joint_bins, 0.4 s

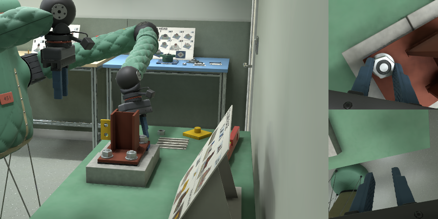R joints 125 71 -99 103 -73 111 26, 658 -520 335, 0 0 -100, 14 -99 0, 28. L joints 110 26 -106 112 -95 63 55, 722 -77 97, 31 -20 -93, -56 -83 0, 30. Torso joints 552. Camera 1267 -1611 602, -28 93 -24, 96 29 2

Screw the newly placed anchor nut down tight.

128 128 128 128 128 128 128 65 128 129 128 127 133 123 108 61 129
